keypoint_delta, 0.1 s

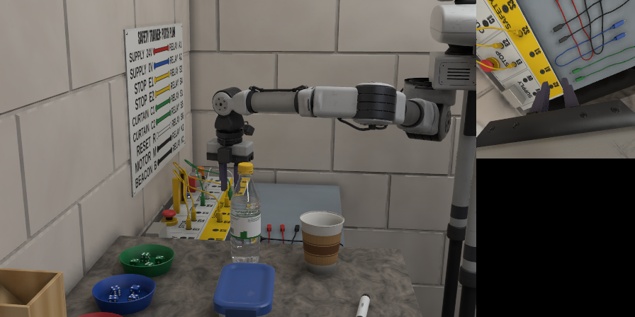R -21 449 1463, 1 100 5, 93 1 -36, 25. Base. Camera 641, 0 25 97, 100 0 0

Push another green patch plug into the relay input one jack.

R524509499492500486477500461 B500500500
